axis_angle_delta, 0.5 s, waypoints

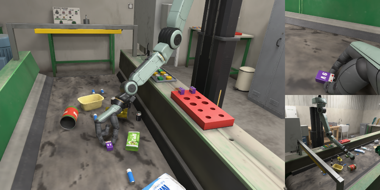R 574 304 22, 0 50 -87, 100 0 0, 9, tips 21 35 148, 21 74 150, 8 53 86, -13 48 76. Base. Camera 681 1051 590, -30 -86 -41, -95 30 5

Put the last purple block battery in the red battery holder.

position: -0.5 0.5 3.5; rotation: -0.47 -0.50 0.72 2.7; gripper: 0.0; thumb: 0.2 1.3 -0.3; index: 0.1 -1.4 -0.4; middle: 0.0 0.0 -0.8; ring: 0.0 0.1 -0.6
base: 0.0 0.0 0.0
